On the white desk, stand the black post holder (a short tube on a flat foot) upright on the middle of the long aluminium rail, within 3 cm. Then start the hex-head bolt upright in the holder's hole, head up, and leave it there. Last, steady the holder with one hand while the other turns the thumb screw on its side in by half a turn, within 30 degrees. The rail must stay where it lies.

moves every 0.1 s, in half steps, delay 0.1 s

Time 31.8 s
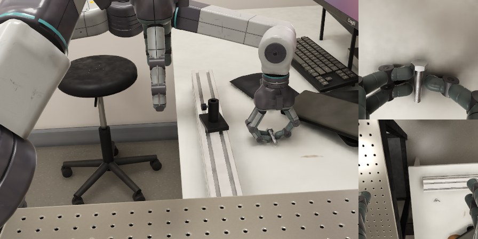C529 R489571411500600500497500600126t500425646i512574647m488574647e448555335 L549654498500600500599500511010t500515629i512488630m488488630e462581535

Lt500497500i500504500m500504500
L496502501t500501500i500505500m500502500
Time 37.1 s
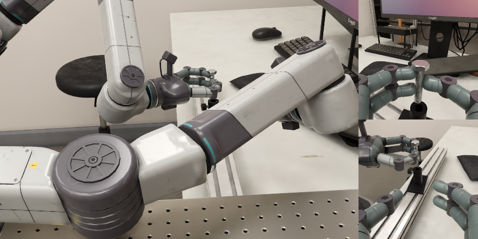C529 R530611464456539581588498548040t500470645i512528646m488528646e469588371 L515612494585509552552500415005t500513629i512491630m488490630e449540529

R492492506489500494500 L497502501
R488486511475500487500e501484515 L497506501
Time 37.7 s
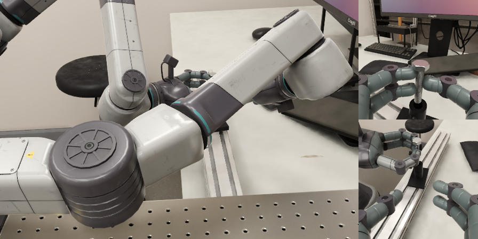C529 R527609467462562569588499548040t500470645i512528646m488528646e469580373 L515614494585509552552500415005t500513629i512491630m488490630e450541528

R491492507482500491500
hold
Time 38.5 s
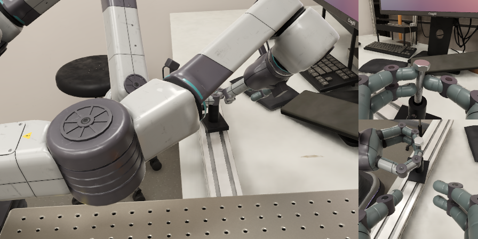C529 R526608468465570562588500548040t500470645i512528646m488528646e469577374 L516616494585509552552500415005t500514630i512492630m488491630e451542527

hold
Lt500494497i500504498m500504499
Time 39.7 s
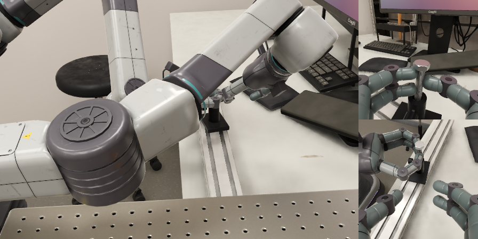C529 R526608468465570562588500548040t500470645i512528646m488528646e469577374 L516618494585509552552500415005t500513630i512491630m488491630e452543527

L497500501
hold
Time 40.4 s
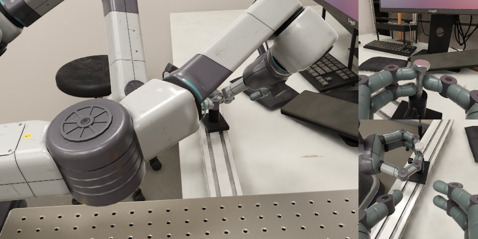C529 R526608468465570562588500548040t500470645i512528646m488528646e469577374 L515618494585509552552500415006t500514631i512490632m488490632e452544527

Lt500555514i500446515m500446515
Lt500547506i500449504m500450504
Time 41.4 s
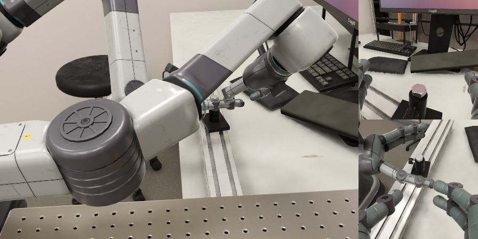C529 R526608468465570562588500548040t500470645i512528646m488528646e469577374 L515618494585509552552500415124t500571646i512431647m488430647e452543526

L481496489t500491499i500510499m500510499
L479496488501502498500t500494499i500510499m500510499
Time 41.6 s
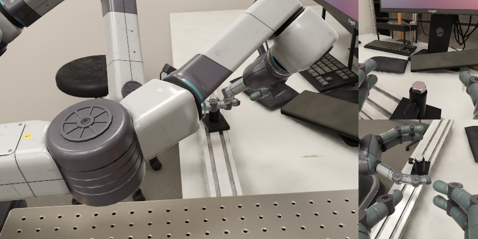C529 R526608468465570562588500548040t500470645i512528646m488528646e469577374 L513618493585509552552500415108t500563646i512438647m488438647e452543525

L475496487t500495500i500510500m500511500
R494502504499494496500 L473500486501506498500t500494500i500512500m500512500
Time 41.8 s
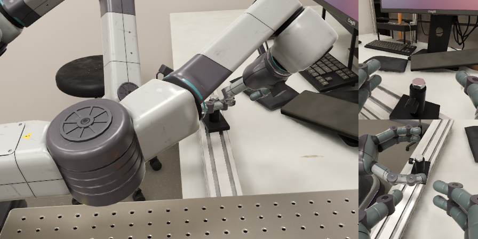C529 R526608468465570562588500548040t500470645i512528646m488528646e469577374 L511618492585508551551500414098t500559646i512444647m488444646e452543525

R492506512501488492500 L474504489501510498500t500493500i500512500m500513500
R490510522502480488500 L477508494501512498500t500492500i500512500m500512500
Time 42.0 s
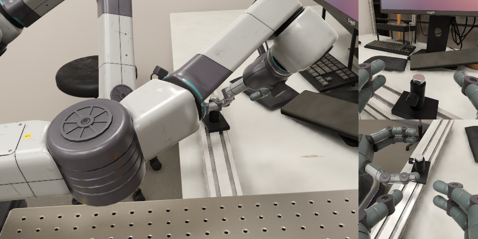C529 R526609469465571561586499551040t500470645i512528646m488528646e469578376 L508619490587508549549500413089t500556646i512451647m488451647e452543524

R489514526502474484500 L482510498501512496500t500492500i500512500m500512500
R487518530502470482500 L485510499501512496500t500492500i500512500m500512500
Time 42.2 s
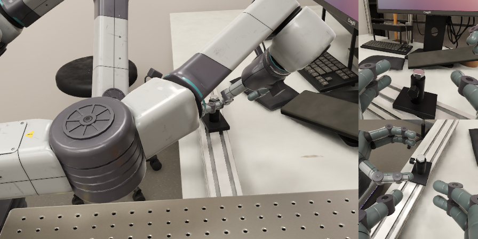C529 R525610471464572559582495557040t500470645i512528646m488528646e469578379 L506620489589507545546500411077t500552646i512458647m488458647e452543524

R484520533503468480500e502502560 L487510500501512496500t500492500i500512500m500512500
R484520533503466480500 L489508500501512496500t500491500i500512500m500512500
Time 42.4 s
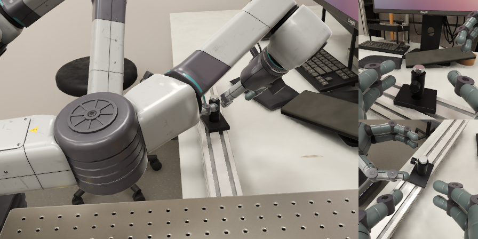C529 R524612474462574555574489566040t500470645i512528646m488528646e470579384 L505621489591506541542500409065t500547646i512464647m488465647e452543524

R484518533502466482500 L487508500501510496500t500491500i500512500m500512500
R484518533502466484500 L490508499501510498500t500489500i500511500m500511500
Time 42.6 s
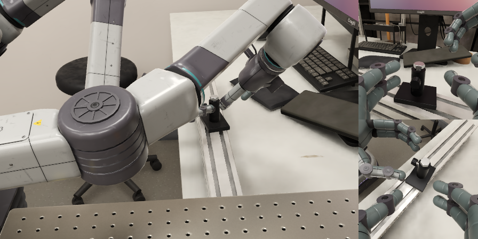C529 R523615478461576551565483574040t500470645i512528646m488528646e469579390 L504622489593504538538499407054t500542646i512471647m488471647e452543523

R484520533503464484500 L490508499503510499500t500488500i500505500m500505500
R485518531503466484500 L492506499501510498500t500488500i500504500m500504500
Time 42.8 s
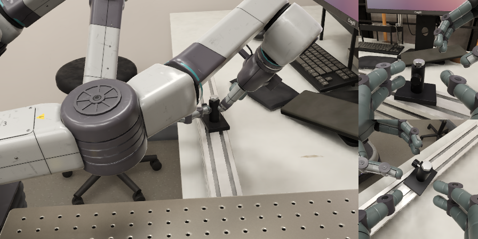C529 R522617481459578547554479582040t500470645i512528646m488528646e468579396 L504623489594503534534500406041t500536646i512477647m488478647e452544523

R484516528503470486500 L492504499501508496500t500488500
R483516524502474488500 L492504499501506496500t500498499i500504499m500504499
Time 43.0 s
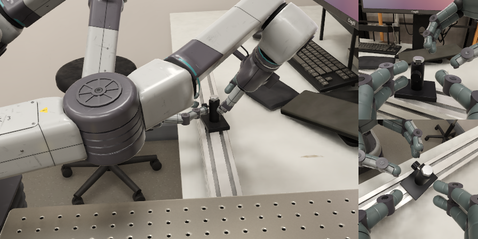C529 R521619484458580543543476587040t500470645i512528646m488528646e467579402 L503624489595503531531500405033t500529646i512479647m488479647e453544523

R481524525503478491500 L492504499501506498500t500499500i500501500m500501500
R480528521503486492500 L494504500501506498500t500499500
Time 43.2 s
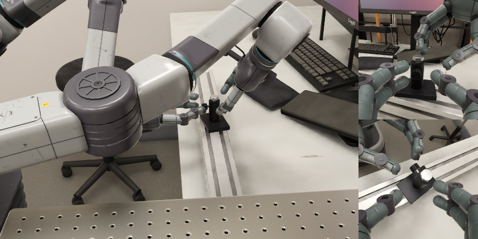C529 R519621487457581540533474590040t500470645i512528646m488528646e466580407 L502625489596501529529500404028t500526645i512481646m488481646e453544522

R479528518 L494502498501506498500t500494499i500502499m500502499
R482522509 L494502498501506498500t500499500i500499500m500499500
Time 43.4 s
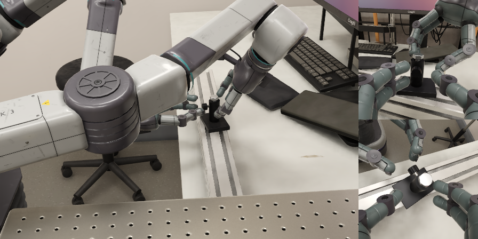C529 R518624489457582539529472592040t500470645i512528646m488528646e466581408 L502625489596501528528500404028t500526646i512481647m488481646e453544522

R483520507500500500500 L494500498t500499500i500499500
R485514505e498506506 L494500498500504500500t500497499i500502500m500502500
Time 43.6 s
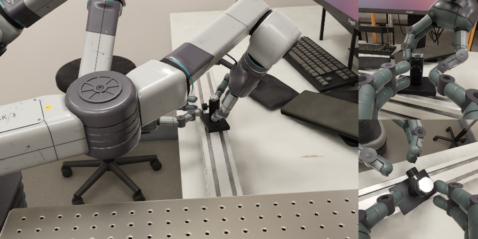C529 R516627491457582538529472592040t500470645i512528646m488528646e467584406 L502626489597500525525500403025t500523645i512481646m488481646e453544522

R488512504e497502508 Lt500498500i500499500m500499500
R491504501e497502509 Lt500497499i500502499m500502499
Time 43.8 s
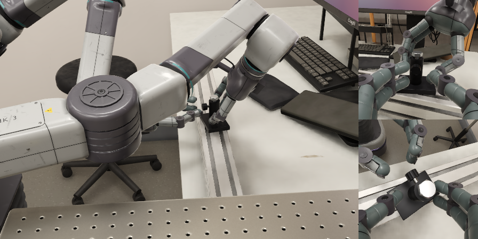C529 R515629492457582538528472592040t500470645i512528646m488528646e467583406 L501626489597500524524500403024t500522645i512481646m488481646e453544522

Lt500500501i500498501m500498501
L498498499
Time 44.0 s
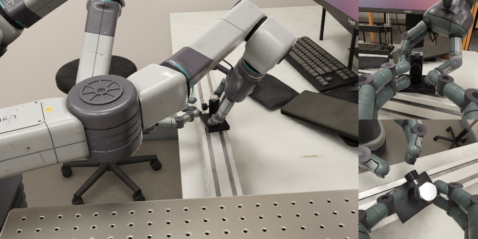C529 R515630492457582538528472592040t500471645i512528646m488528646e467583406 L501626489597500524524500403022t500521645i512482646m488482646e453544522

Li500499501
Rt500501500i500499500m500499500
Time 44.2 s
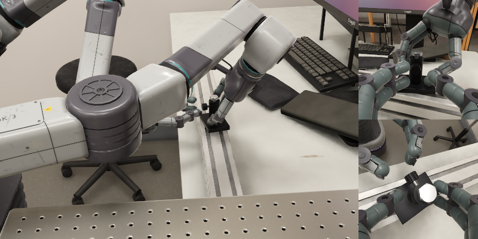C529 R515630492457582538528472592040t500471645i512528646m488528646e467583406 L501626489597500524524500403024t500521646i512480647m488480647e453544522

R497498497t500504500i500496500m500496500 L503496499503500499500
L508496503
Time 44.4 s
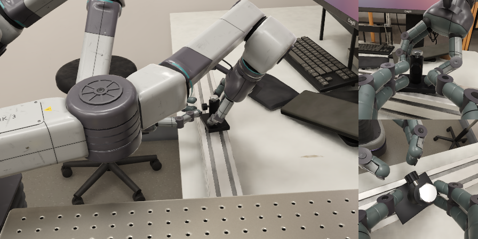C529 R515630492457582538529472592040t500471645i512528646m488528646e467584406 L501627489597500524524500403024t500521646i512480647m488480647e453544522

R496498494t500504500i500496500m500496500 L511496504
R495496496t500504500i500496500m500496500 L511496504
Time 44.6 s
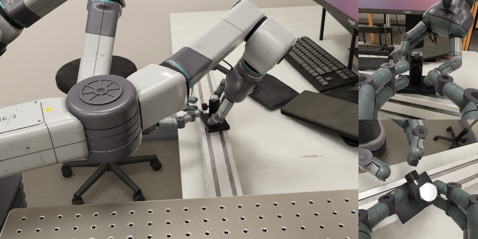C529 R515630492457582538529472592035t500473645i512525646m488525646e467584406 L502626489597500524524501403024t500521646i512480647m488480647e453544522

Rt500504500i500496500m500496500 L510496501
Rt500504500i500496500m500496500 L508496501
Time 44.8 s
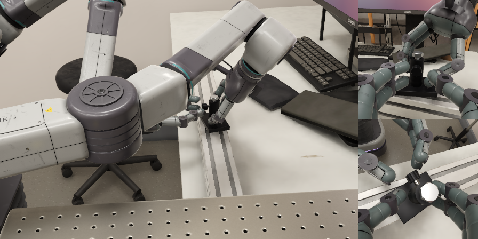C529 R515630492457582538529472592030t500476645i512523646m488523646e467584405 L504626490597500524524501403024t500521646i512480647m488480647e453544523

Rt500504500i500496500m500496500 L508496503
Rt500504500i500496500m500496500 L506498502
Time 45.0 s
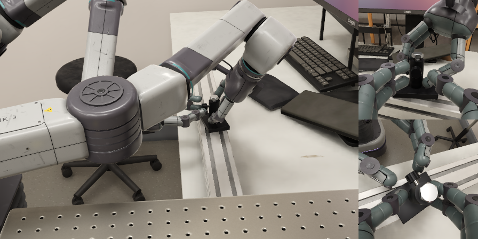C529 R515630492457582538528472592025t500478645i512521646m488521646e467584405 L505626490597500524524501403024t500521646i512480647m488480647e453544523

Rt500504500i500496500m500496500 L504498499
Rt500499500i500501500m500496500 L503498499
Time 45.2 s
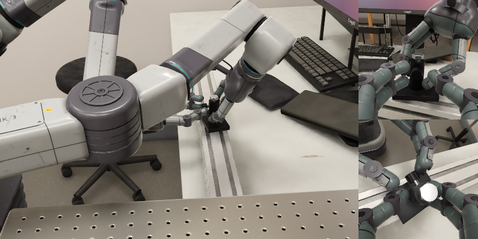C529 R515630492457582538528472592022t500480645i512520647m488518646e467584405 L505627490597500524524501403024t500521646i512480647m488480647e453544523

Rm500496500
Rm500496500 L500496500
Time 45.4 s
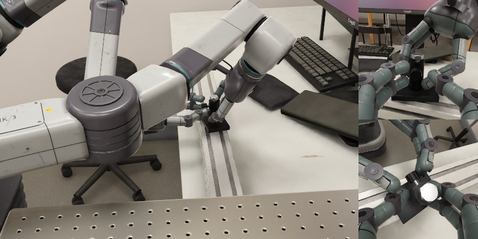C529 R515630492457582538529472592022t500480645i512520647m488517646e467584405 L506627490597500524524501403024t500521646i512480647m488480647e453544523

Rt500504499i500496499m500498499
Rt500509498i500493498m500496498
Rt500507499i500494499m500498499
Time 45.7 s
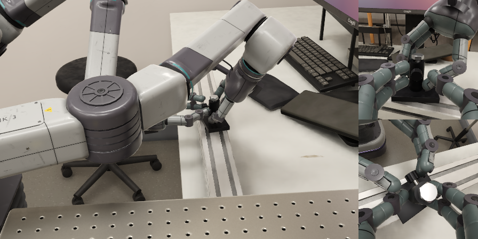C529 R515630492457582538528472592019t500481645i512519646m488516646e467584405 L506626490597500524524501403024t500521646i512480647m488480647e453544523

Rm500497499
Rt500506498i500494499m500496499
R496496494t500507497i500494498m500495498 L497496497
hold
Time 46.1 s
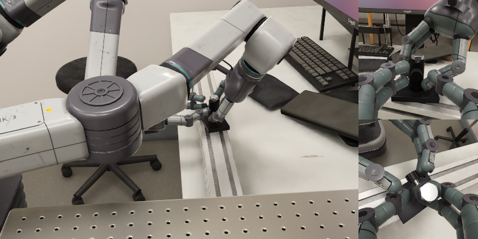C529 R515630492457582538529472592019t500481645i512519647m488516646e467584405 L506626490597500524524501403024t500521646i512480647m488480647e453544523

Rt500507498i500493498m500494498
hold
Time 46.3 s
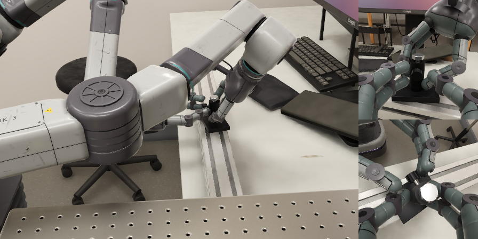C529 R515630491457582538529472592019t500481645i512519647m488516646e467584405 L506626490597500524524501403024t500521646i512480647m488480647e453544523

hold
L499496497t500495500i500505500m500505500
L499494497t500494500i500506500m500506500
L499494497498500499500m500506500
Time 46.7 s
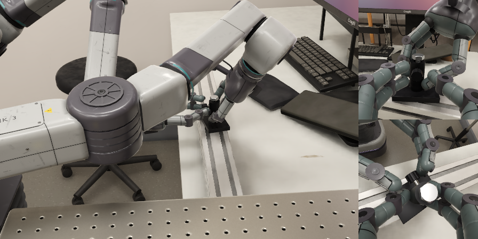C529 R515630491457582538529472592019t500481645i512519647m488516646e467584405 L506626490597500524524501403021t500520646i512482647m488481647e453544523

L499496497t500494500i500506500m500506500
Lt500494500i500506500m500506500
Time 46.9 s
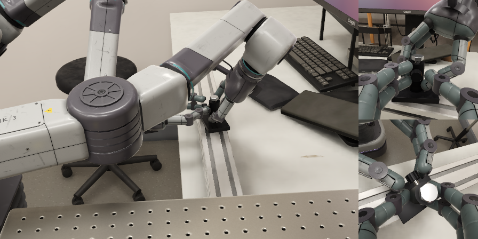C529 R515630491457582538529472592019t500481645i512519647m488516646e467584405 L506626490597500524524500403014t500516646i512485647m488485647e453544523

Lt500494500i500506500m500502500
Lt500499500i500506500m500501499
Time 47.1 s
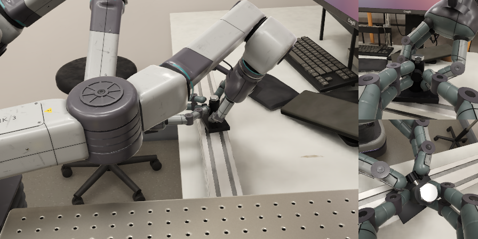C529 R515630491457582538529472592019t500481645i512519647m488516646e467584405 L506626490597500524524500403008t500513646i512489647m488486648e453544523

Li500506499
Lt500495498i500503499m500507498
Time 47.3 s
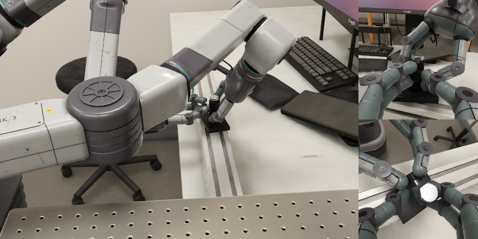C529 R515630491457582538529472592019t500481645i512519647m488516646e467584405 L506626490597500524524500403007t500513646i512491647m488486648e453544523

Lt500490496i500504497m500510497
hold
Li500504498
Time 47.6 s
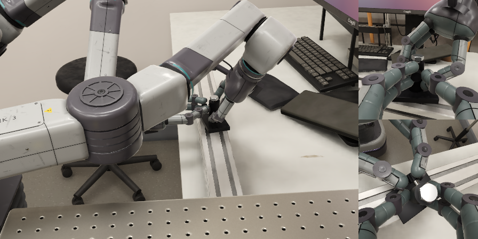C529 R515630491457582538528472592019t500481645i512519647m488516646e467584405 L506626490597500524524500403005t500512646i512493646m488487647e453544523

Li500503499m500510497
Li500502499
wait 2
L498498499521500505500
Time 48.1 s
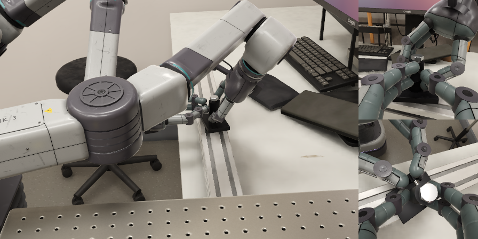C529 R515630491457582538529472592019t500481645i512519647m488516646e467584405 L506626490597500524524500403004t500511646i512493646m488487648e453544523

L498498499547500512500
L499498497568500518500
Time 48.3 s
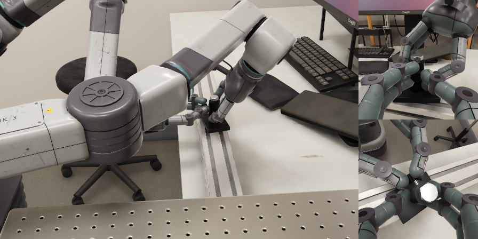C529 R515630492457582538529472592019t500481645i512519647m488516646e467584405 L506626490597500524524510403004t500511646i512493646m488487648e452543522

L498498499580500520500e485472427
L498498499586500522500
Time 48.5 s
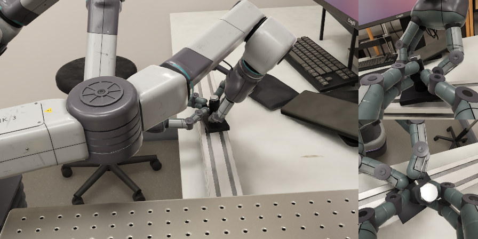C529 R515630491457582538529472592019t500481645i512519647m488516646e467584405 L506626490597500523521543412004t500511646i512493646m488487648e450539513

L498498499588500522500
Rt500508497m500495499 L498498499588500522500e483486439
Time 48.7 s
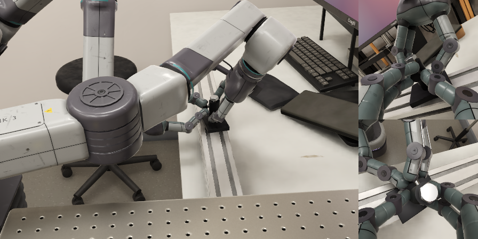C529 R515630491457582538529472592019t500481645i512519647m488516646e467584405 L506627490597500523517569430004t500511646i512493646m488487648e448536505

L497498501589500523500e492496463
L497498501588500522500e500506487
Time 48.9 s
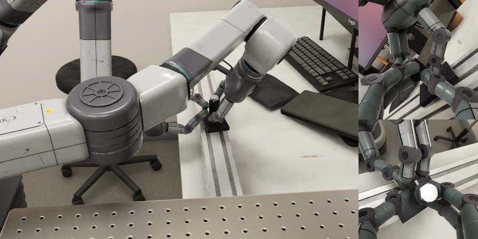C529 R515630491457582538529472592018t500482645i512519647m488516646e467584405 L506627490597500523511589455004t500511646i512493646m488487648e446535500

L497498501588500522500e504506501
Rt500508497i500492497m500494498 L497500501588500522500e506508506
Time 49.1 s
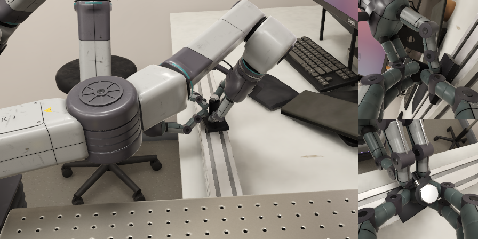C529 R515630491457582538529472592018t500482645i512519647m488516647e467584405 L506627490597501523503599484004t500511646i512493646m488487648e446535500

L497496501590500521500e506508506
Rt500507497m500495498 L496496501590500521500t500491496i500501500m500510496e506506502
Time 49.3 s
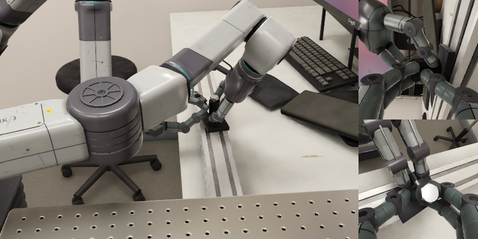C529 R515630491457582538529472592018t500482645i512519647m488516646e467584405 L506627490597500524496599516004t500511646i512493646m488487648e446535500

Rt500508497m500494498 L496496501590500521500e504504499
Rt500509497i500491497 L497496501588500522500e504504501
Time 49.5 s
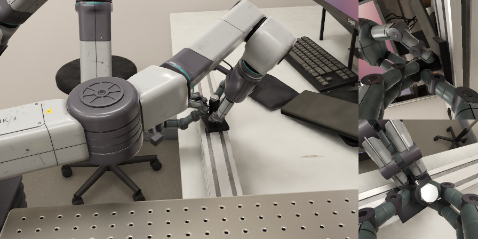C529 R515630491457582538529472592018t500481645i512518646m488516646e467584405 L506627491597500524489588546004t500511646i512493646m488487648e446535500

Rt500511496i500491497m500493498 L497496503589500523500t500490496i500502500m500511496e503504503
L497496503589500523500t500491496i500501500m500510496e504504508
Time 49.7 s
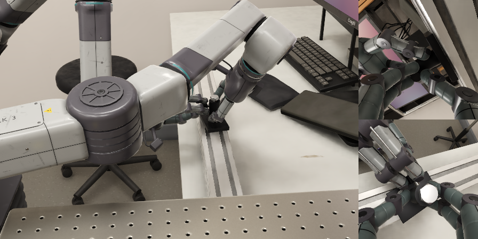C529 R515630491457582538529472592018t500482645i512518646m488516646e467584405 L506627491597500524484575565004t500511646i512493646m488487648e446535500

Rt500507498i500493498m500496499 L496496501586500520500i500502500e506506506
R497498497t500508497i500492497m500494498 L496494499580500520500t500489495i500503499m500511495e501504496
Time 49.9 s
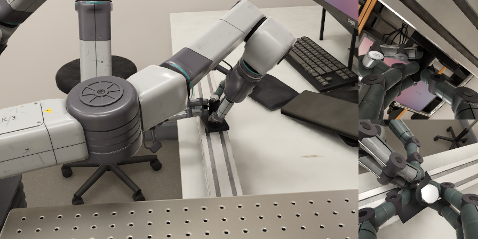C529 R515630491457582538529472592018t500482645i512518647m488516646e467584405 L506627491597500524478543588004t500511646i512493646m488487648e447535501

Rt500509497i500491497 L498494499572500517500t500490496i500502499m500510496e496498482
Rt500511496m500493498 L498494499560500515500t500491496i500501499e496500482
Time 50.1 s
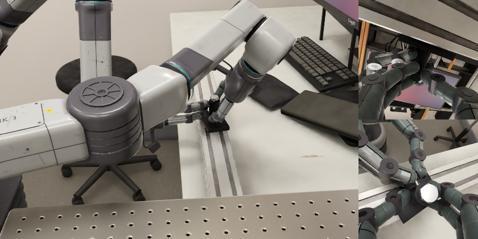C529 R515630491457582538528472592018t500482645i512518646m488516646e467584405 L506627491597500524477517596004t500511646i512493646m488487647e446534499

L496496499545498512500t500490495i500502499m500511495e501502492
L496494499525498507500t500491496i500501500m500510496
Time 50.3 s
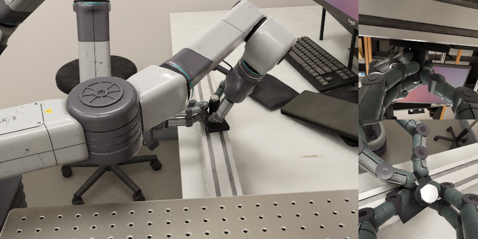C529 R515630491457582538528472592018t500482645i512518646m488516646e467584405 L506627491597500524476499597004t500511646i512493646m488487648e445534498

R496498499 L496496499510500501500
Lt500490496i500502499m500511496
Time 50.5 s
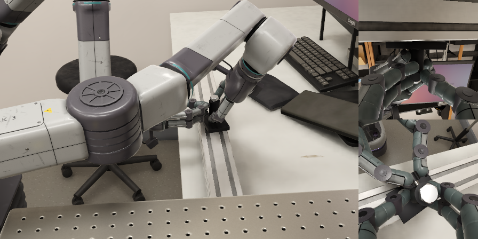C529 R515630491457582538528472592018t500482645i512518646m488516646e467584405 L506627491597500524476495597004t500511646i512493646m488487647e445534498

L498496499t500489495i500503498m500512495
Rt500508497i500493497m500495498 Lt500492497i500503499m500510497
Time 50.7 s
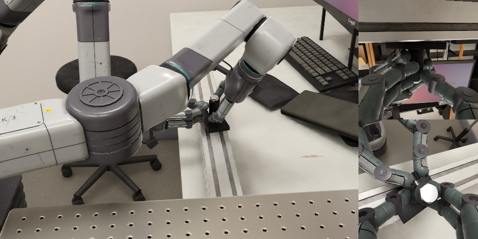C529 R515630491457582538528472592018t500482645i512518646m488516646e467584405 L506627491597500524476495597004t500511646i512493646m488487647e445534498

Rt500503499i500498499m500498499 Lt500497499i500501500m500503499
Rt500499500i500501500m500501500 Lt500501500i500499501m500499500
